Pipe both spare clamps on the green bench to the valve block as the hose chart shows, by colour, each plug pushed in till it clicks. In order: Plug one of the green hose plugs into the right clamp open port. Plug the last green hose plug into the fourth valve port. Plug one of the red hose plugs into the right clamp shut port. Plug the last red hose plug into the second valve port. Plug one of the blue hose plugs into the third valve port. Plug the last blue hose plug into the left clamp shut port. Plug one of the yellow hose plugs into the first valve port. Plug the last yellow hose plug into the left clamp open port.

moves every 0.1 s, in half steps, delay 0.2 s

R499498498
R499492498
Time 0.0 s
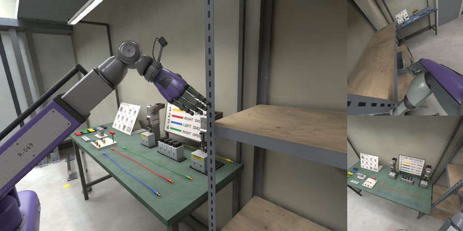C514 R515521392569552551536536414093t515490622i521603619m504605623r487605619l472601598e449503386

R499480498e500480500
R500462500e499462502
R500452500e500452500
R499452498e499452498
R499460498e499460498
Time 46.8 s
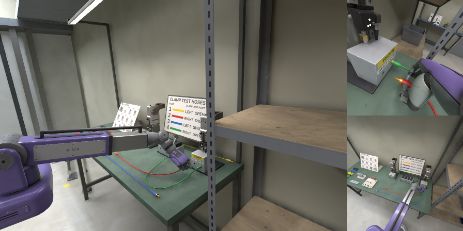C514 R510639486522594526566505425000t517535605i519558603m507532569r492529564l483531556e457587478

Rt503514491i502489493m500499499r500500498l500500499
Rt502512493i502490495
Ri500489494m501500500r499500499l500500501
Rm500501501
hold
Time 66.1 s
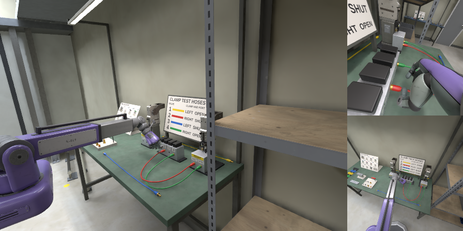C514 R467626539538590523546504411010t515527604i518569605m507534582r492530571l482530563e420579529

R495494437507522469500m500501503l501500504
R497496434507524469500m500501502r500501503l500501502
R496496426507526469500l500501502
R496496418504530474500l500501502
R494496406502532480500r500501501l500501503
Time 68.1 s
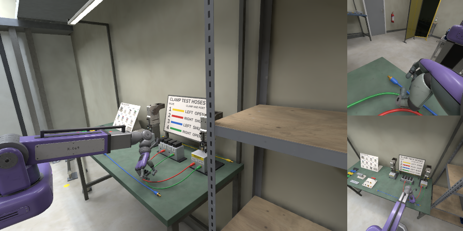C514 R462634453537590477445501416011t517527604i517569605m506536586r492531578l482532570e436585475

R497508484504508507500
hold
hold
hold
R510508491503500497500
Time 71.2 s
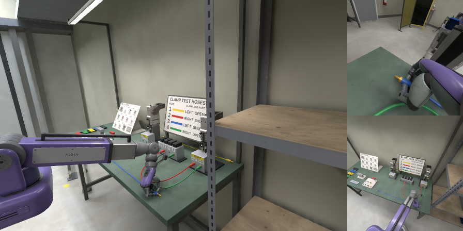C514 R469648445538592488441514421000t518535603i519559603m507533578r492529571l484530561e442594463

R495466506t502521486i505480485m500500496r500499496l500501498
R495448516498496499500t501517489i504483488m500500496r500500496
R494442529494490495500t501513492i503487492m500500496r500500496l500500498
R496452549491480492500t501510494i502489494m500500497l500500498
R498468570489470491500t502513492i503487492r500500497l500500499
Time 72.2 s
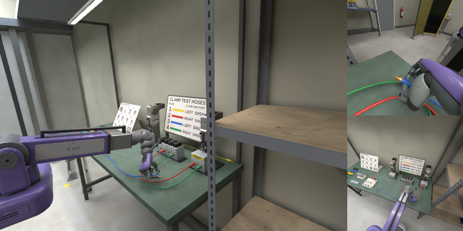C514 R468635466549586490466508406000t517535604i519559604m507532570r492528563l483531555e431586484

R503492579494462495500t502515490i501484489
R503494577498460499500t504517488i502483487l500500502
R504494574501460502500t505519487i503481485
R503494570504460507500t505521485i504480484
R504494568505460511500
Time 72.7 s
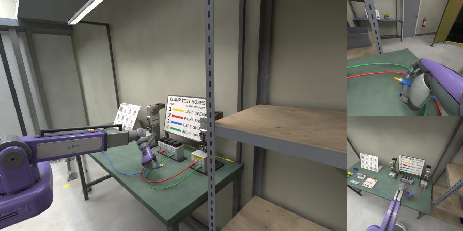C514 R470633487554584502500503400000t516535604i519559603m507533570r492529564l483531556e423587496

R503494564508462512500
R504494561508462512500
R504496561509462514500
R504496560509462514500
R504496560509462514500
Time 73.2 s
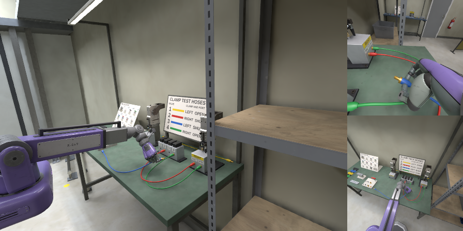C514 R470632505542588522532508406000t517535604i519559603m507533570r492529564l483531556e422583500

R505496557508464512500
R506502553508466512500
R504512547505468511500
R503522543503472510500
R502530539500474508500
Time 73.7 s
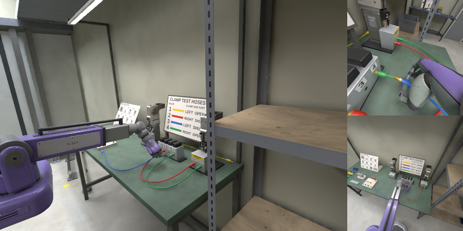C514 R470633519524590536556517419000t517535604i519559603m507533570r492529564l483531556e424580503

R506526534500480506500
R511516524501488504500
R510504514
Rt503517488i504483488l501500500
R499498498t502513492i503487492m500499499r500500498l501500499
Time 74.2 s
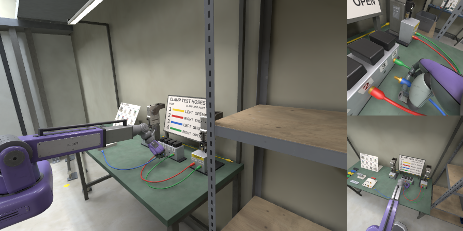C514 R472639530511591540569522431000t517535604i519559603m507533570r492529564l483531556e429584508

Rt501509494i502490494
Rl501500500
R504498501r500500499l501500501
R513496509
R521496513
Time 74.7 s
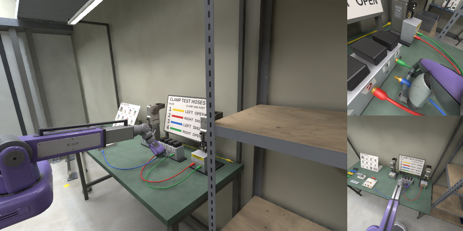C514 R472639530511591540569522431000t517535605i519559604m507532569r492529563l483531555e429585508

R521496513
R516498510
R511498509
R508498506
R506496505500504500500
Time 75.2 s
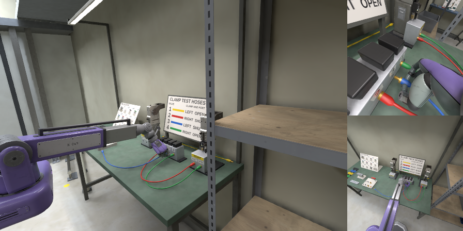C514 R476639533510591540569522431000t517535605i519559604m507532569r492529563l483531555e433584511

R503496503501506502500
hold
hold
Rt502512493i503487492m500501501l500500502
Rt502509494i502489494
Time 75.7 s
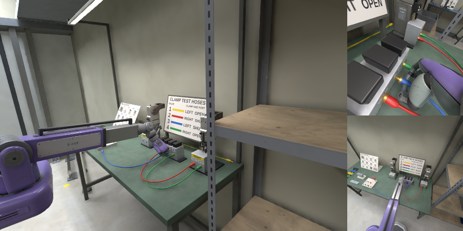C514 R477639535511591540567523429000t517535604i519559604m507532569r492529563l483531555e434584513

hold
R502498501500506500500
R506498505500514500500
R509500508500518500500t502512493i503487492
R511500509500518500500t502514491i503485490
R511500509500518500500t503516490i504483488
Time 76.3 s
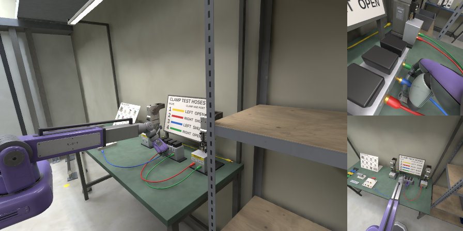C514 R478639536514591539562523425000t517535604i519559604m507533570r492529563l483531556e435584516

R511498507499520498500t504518488i504482486
R513500509500520500500t505520487i504480485
R514502510500518500500t507521486i505480485
R514502510
R514502510t508521485
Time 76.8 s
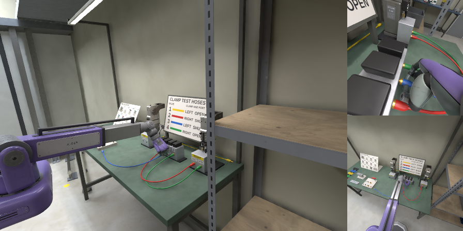C514 R479639537521591536549522416000t512536604i519558602m507533570r492529563l483531556e437585521

R509500508
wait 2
R505500503t504511494i502490494r500500499
R502500499t500499500i500499500r500500499l500500499
R499500498i500501500r499500500l500500499
R499500496r499500500l500500501
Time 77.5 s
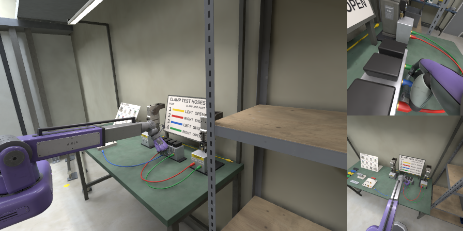C514 R480639537521591536548522415000t512536605i519559602m507533570r492529563l483531556e438585522

Rt501499500r500500501l500500501
R499496496t501498500i500501500r501500500
R496486495t500495499i499504500
R496474493t500497499i499502500r500500499
R490462486t501495499i499504501m500500503r500500502l500500502
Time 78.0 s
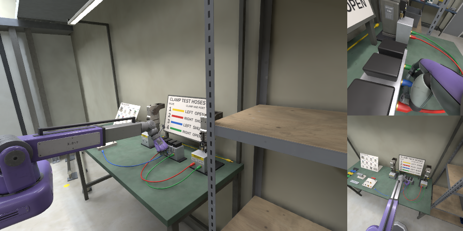C514 R480638537521591535548522415000t512533605i519562603m507533570r493528564l482531556e437584522

R481452481t503495500i499505502m500502506r499500503l500500504
R466442477501498491500t504496500m500502508r499501509l500500509
R449440478503496482500t504498500m499502511r499501507l500501510
R442456488504492474500l500501506
R441478499506490467500i500501501m500502505r500501503
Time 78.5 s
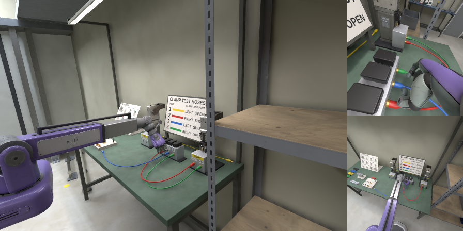C514 R473626533525590537550520416010t515526604i518568605m507534578r492529571l482531564e428575517

R442494507507488462500t501500500m500501503r500501503l501501502
R440496510507488462500m500501503r500501503
R436496511508484466500r500501503l500501502
R431496515507480469500m500501502r500501503l500501502
R419498516506476473500m500501502l500501502
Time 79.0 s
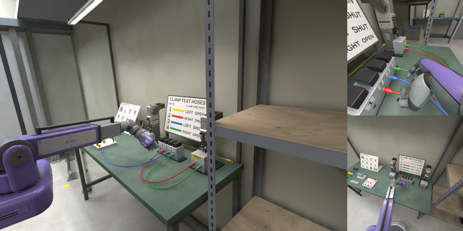C514 R459622535546576545563508423011t517526604i518569606m506536585r492531576l482532567e404581511

R412498521506470479500l500500503
R409498524503466491500
R407498524499462498500
R408498528497462503500
R409498530495460504500
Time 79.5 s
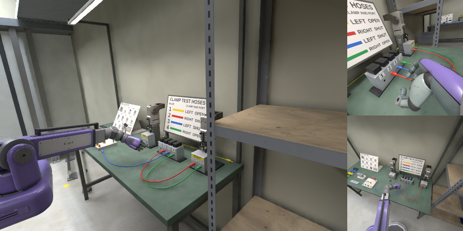C514 R437622542543568560581499442012t517526604i518569606m506536587r492531578l482532571e383586503

R413500531491462505500
R418502527489464505500
R424508523483464505500
R428514518480464504500
R435518514478466505500
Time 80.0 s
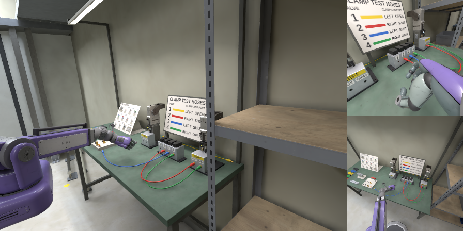C514 R415623549521574564596498470012t517526604i518569606m506536587r492531579l482532571e370584499

R438520511476468505500
R442520507474470504500
R442522507474470504500
R445522506476472503500
R451520505478474503500
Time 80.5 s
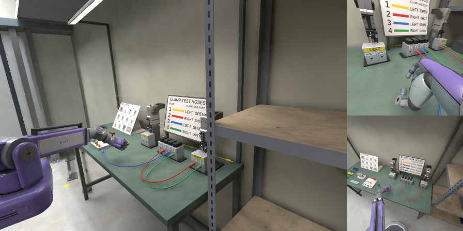C514 R398629552503587550600497498012t517526604i518569606m506536587r492531579l482532571e364583500

R463516501482478503500
R475510501488484502500
R487504500494492502500
hold
hold
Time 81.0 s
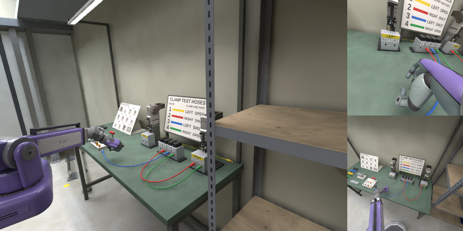C514 R389633553495593538599500514012t517526604i518569606m506536587r492531579l482532571e360583502

hold
B502500504
B507499517
B514497534
B521496550
R504500499 B526496561
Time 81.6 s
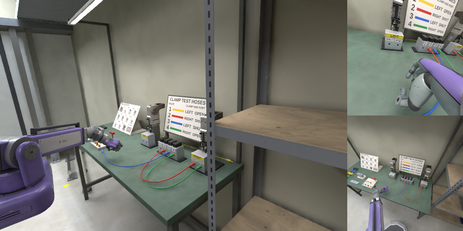C514 R384633556493593537598500519012t517526604i518569606m506536587r492531579l482532571e358583504

B528496566
B527496565
B524496557
B518496544
B511498527
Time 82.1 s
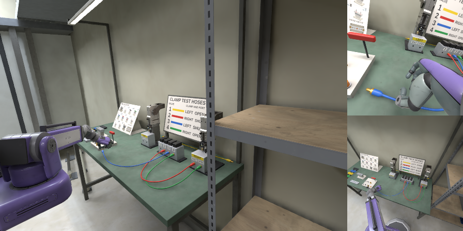C514 R363633569486593535592500538012t517526604i518569606m506536587r492531579l482532571e349583512

R501496496500500500500
R499498498
hold
R501498498
hold
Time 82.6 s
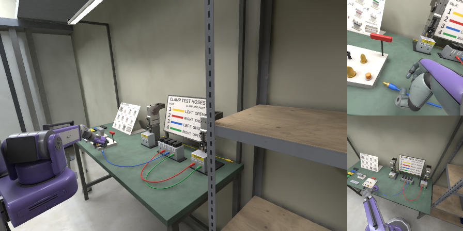C514 R355633572483593534590500544012t517526604i518569606m506536587r492531579l482532571e343583515

hold
hold
R497512509
R494526521
R489542531
R488548535500502500500
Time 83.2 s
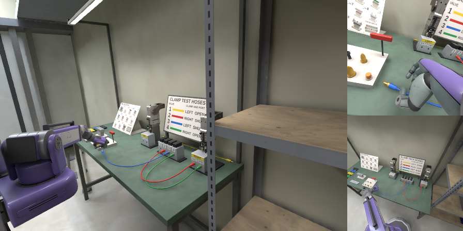C514 R354636574483593534590500544012t517526604i518569606m506536587r492531579l482532571e343585517

R489548526
R494538514
R499532504
R502526501
R502516499
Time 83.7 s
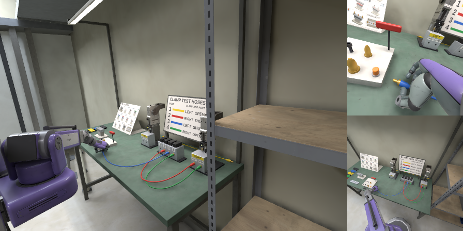C514 R352647580484593534590500543012t517526604i518569606m506536587r492531579l482532571e341595524

hold
Rt500502500i499499500
Rt500505500i500496500
hold
hold
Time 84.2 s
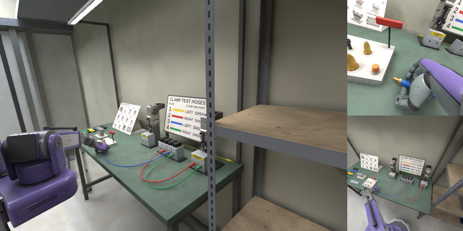C514 R352648580484593534590500543009t518528604i518568604m506536587r492531579l482532571e341596524

Ri500496501
hold
Rt499502501i500496501
Rt499503501i500496500
Ri501496500
